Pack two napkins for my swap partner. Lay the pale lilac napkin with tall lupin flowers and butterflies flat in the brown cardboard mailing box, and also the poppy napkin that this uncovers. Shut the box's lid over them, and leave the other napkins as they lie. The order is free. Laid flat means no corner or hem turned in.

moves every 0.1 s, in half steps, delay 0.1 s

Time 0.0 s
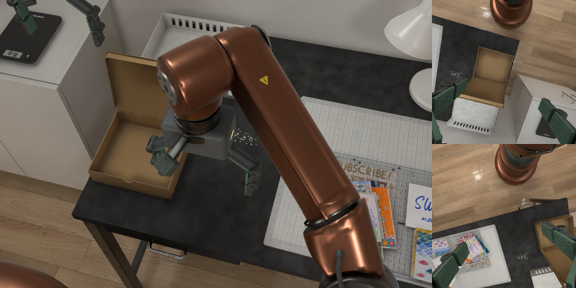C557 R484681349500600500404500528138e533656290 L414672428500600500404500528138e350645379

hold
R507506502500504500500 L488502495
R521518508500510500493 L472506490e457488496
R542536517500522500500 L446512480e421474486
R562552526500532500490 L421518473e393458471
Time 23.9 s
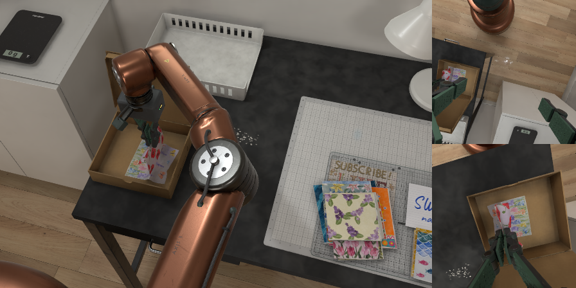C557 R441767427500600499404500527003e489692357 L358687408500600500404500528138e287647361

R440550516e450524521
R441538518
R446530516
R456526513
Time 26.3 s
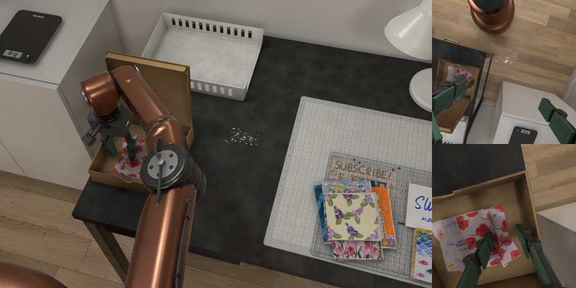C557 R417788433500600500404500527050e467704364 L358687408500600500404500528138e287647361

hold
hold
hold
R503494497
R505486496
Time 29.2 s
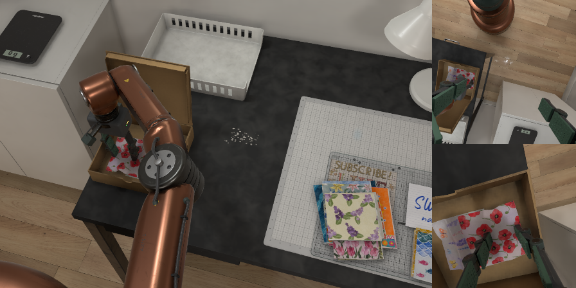C557 R418787433501600500404501527053e468704364 L358687408500600500404500528138e287647361

R506458498501508502507
R504466499500544500500
R501484498500586500514
R502496499500616500500
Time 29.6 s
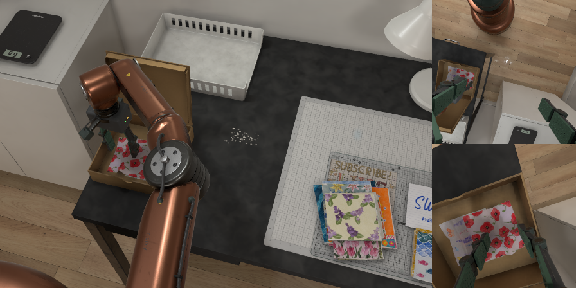C557 R419782433500600500412500547064e469700364 L358687408500600500404500528138e287647361

R502500499500628500514
R500498500500630500500
R499498498501630502513
R500498500501630502500
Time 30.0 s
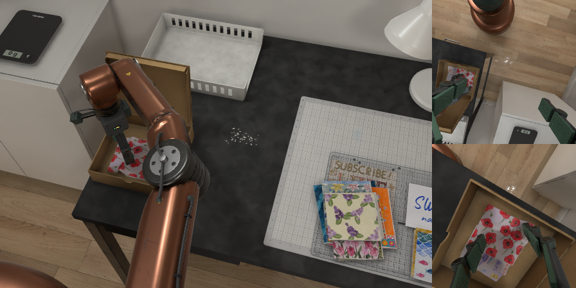C557 R419782433500600500479500598085e469700364 L358687408500600500404500528138e287647361

R502502499500624500500e496492501
R500520500500586500500
R499538498500544500500
R499544498
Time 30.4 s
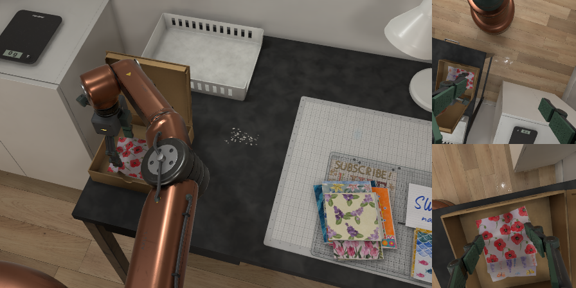C557 R419785433500600500527500596086e469700364 L358687408500600500404500528138e287647361

R502538499
R498520501
R498508499
R501484498
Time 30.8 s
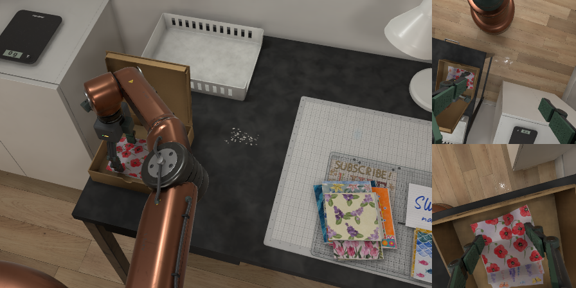C557 R419789433500600500527500596086e468703364 L358687408500600500404500528138e287647361

R512466497
R540454488
R571458479
R598474471
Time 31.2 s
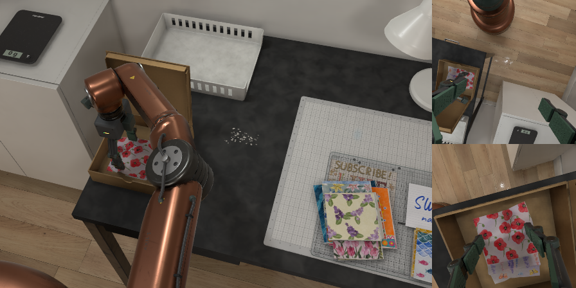C557 R424783431500600501527499596086e475698362 L358687408500600500404500528138e287647361

R604492469
R584516475
R558532483
R531540491
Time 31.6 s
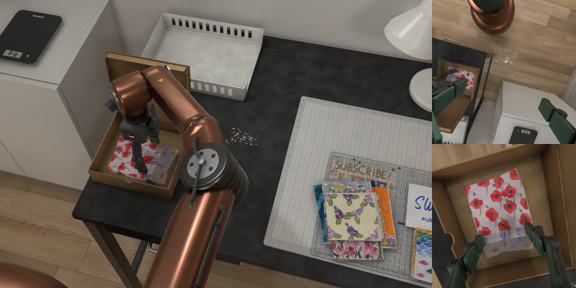C557 R440785427500600501527500596086e489696358 L358687408500600500404500528138e287647361

R515540495
R506526498
hold
hold
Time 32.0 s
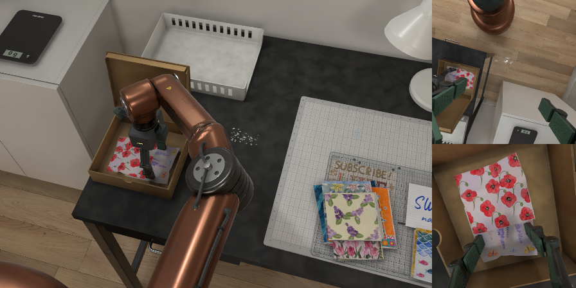C557 R441789427500600500527500596086e490699358 L358687408500600500404500528138e287647361

hold
hold
R499480498
R499456498
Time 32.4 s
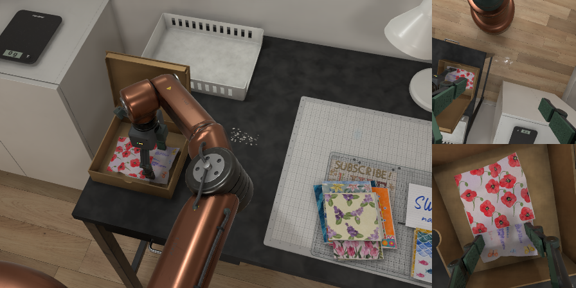C557 R441789426500600500527500596086e490699358 L358687408500600500404500528138e287647361

R500418500e503446495
R501392504502500499494e502436493
R500374513506500498496e501428489
R497368520510500497492e497428488
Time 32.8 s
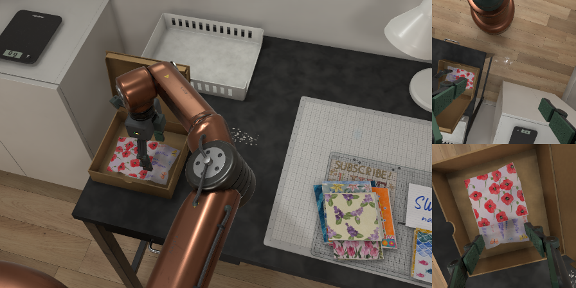C557 R441772427500600502527499596082e490689357 L358687408500600500404500528138e287647361

R498366528513500496500
R495366531517500495493
R496366535517500495500
R496368535517500495495
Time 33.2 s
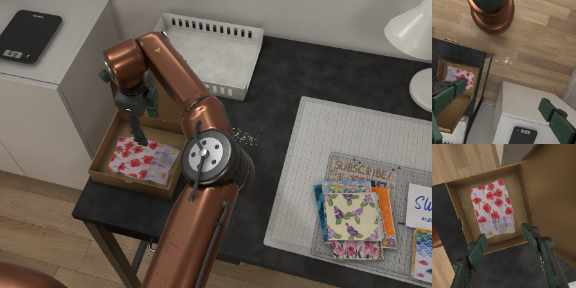C557 R441749432503599511527489596074e489677354 L358687408500600500404500528138e287647361

R498368536517500495500
R496368537519500494494
R502374548519500494500
R506390563521500492500
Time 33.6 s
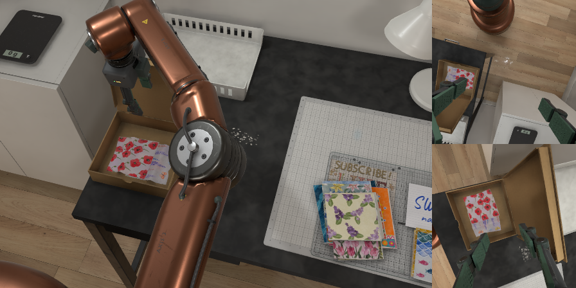C557 R440726439505597522526478594064e484667352 L358687408500600500404500528138e287647361

R517432585519500492500
R520474596517500495500
R524504587513500496500
R519514565
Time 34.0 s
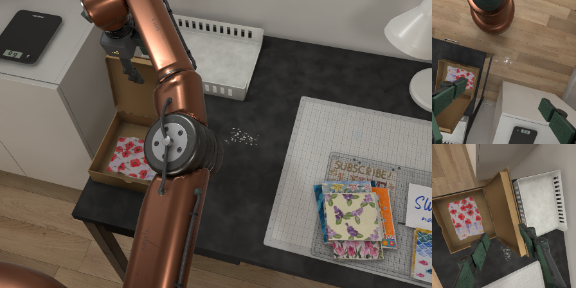C557 R443718454508595530525468591064e474667356 L358687408500600500404500528138e287647361

R511510536
R505506515504500499500
R501500504
hold
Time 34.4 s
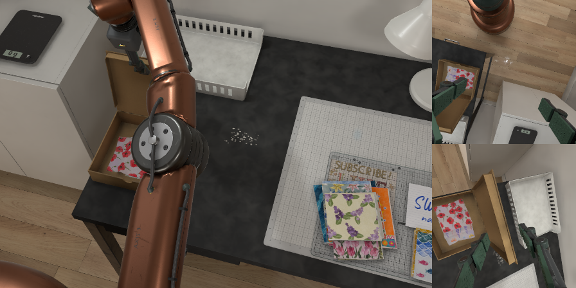C557 R444719459509594532525466591064e471670358 L358687408500600500404500528138e287647361

hold
hold
hold
R502518506
R503536512
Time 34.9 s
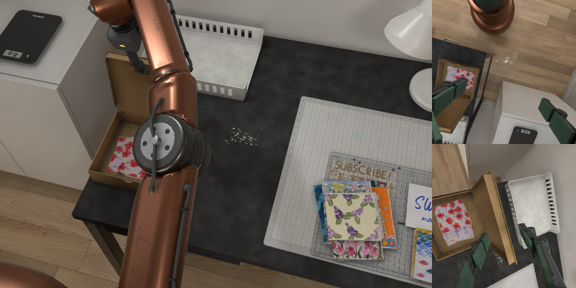C557 R445721459509594533525466591064e471670358 L358687408500600500404500528138e287647361

R505562517
R504572513
R494562481496500501500
R485542442492500502500
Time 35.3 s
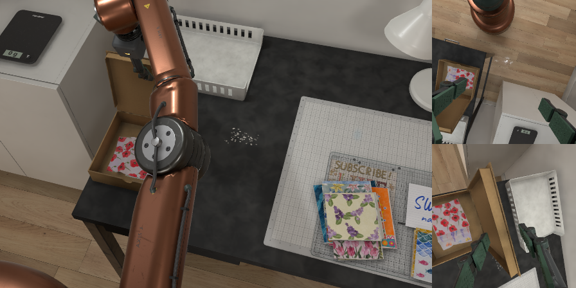C557 R445731461509594532525467591064e472676359 L358687409500600500404500528138e287647361

R477522415490500503500
R474516404487500504500e557470473
R473518402481500506500
R474524404475500507504
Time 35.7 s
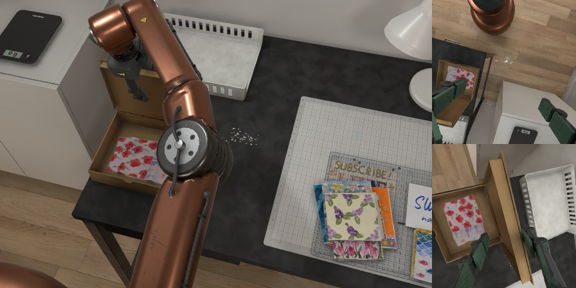C557 R441735446507596526526473593064e482671355 L358686408500600500404500528138e287647361

R474534405469500509500
R476546411467500510510
R477564423469500509500
R480570433473500508509
